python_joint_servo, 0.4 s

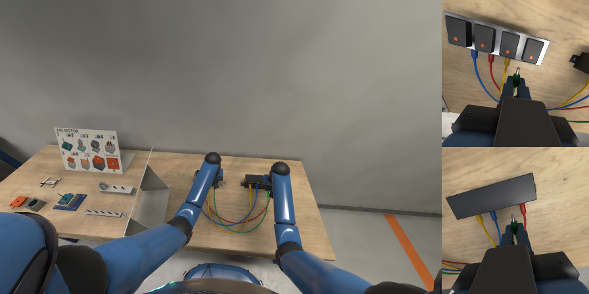R joints 1 14 93 0 -99 3, 545 -221 109, 13 -1 -99, -5 -100 0, 13. L joints -16 21 82 0 -103 19, 547 85 107, 1 0 -100, 6 -100 0, 13. Torso joints 756. Base. Camera 109 7 882, 68 6 -73, 9 -100 0
right.servo_j([0.009, 0.236, 1.621, -0.008, -1.726, 0.044])
right.gripper.move(0.013)
left.servo_j([-0.274, 0.369, 1.431, -0.001, -1.789, 0.337])
left.gripper.move(0.013)
torso.move(0.756)
base.move(0.000, 0.000, 0.000)

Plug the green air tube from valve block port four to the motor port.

right.servo_j([-0.023, 0.224, 1.507, -0.005, -1.608, 0.016])
right.gripper.move(0.000)
left.servo_j([-0.305, 0.369, 1.298, 0.003, -1.664, 0.317])
left.gripper.move(0.000)
